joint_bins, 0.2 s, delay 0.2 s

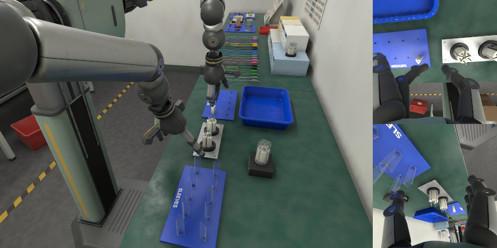R joints 108 52 -125 137 -47 -13 15, 398 -133 104, 17 33 -93, -89 46 0, 126, tips 0 -75 145, 23 74 147, 0 74 147, -23 74 147. L joints 107 27 -116 116 -70 4 -103, 459 130 112, 3 5 -100, -16 -99 -6, 26, tips 0 23 145, 23 -98 133, 0 -21 146, -23 -103 129. Torso joints 730. Base. Camera 560 -671 568, -21 79 -58, 97 24 -3

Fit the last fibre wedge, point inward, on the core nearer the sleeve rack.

128 128 128 128 128 128 128 255 128 128 128 128 128 128 128 128 128 128 128 128 127 135 130 129 126 130 150 53 128 128 128 128 128 128 128 128 128 128 128 128 128 128 128 128
